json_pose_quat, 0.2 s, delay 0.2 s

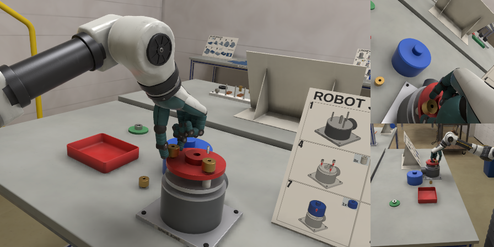R 495 -583 152, 0 -1 -100, 100 1 0, 18, tips 15 24 124, 15 70 125, 6 43 74, -10 40 64, -22 39 59. Base. Camera 79 -900 387, 77 54 -33, 60 -80 8
{"arm": {"position": [0.495, -0.583, 0.152], "rotation": [0.001, 0.704, 0.710, -0.003], "gripper": 0.018, "thumb": [0.015, 0.024, 0.124], "index": [0.015, 0.070, 0.125], "middle": [0.006, 0.043, 0.074], "ring": [-0.010, 0.040, 0.064], "little": [-0.022, 0.039, 0.059]}, "base": [0.000, 0.000, 0.000]}

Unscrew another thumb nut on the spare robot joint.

{"arm": {"position": [0.496, -0.582, 0.152], "rotation": [0.002, 0.789, 0.614, 0.003], "thumb": [0.016, 0.024, 0.124], "index": [0.015, 0.069, 0.125], "middle": [0.006, 0.043, 0.075], "ring": [-0.010, 0.040, 0.066], "little": [-0.021, 0.039, 0.059]}}
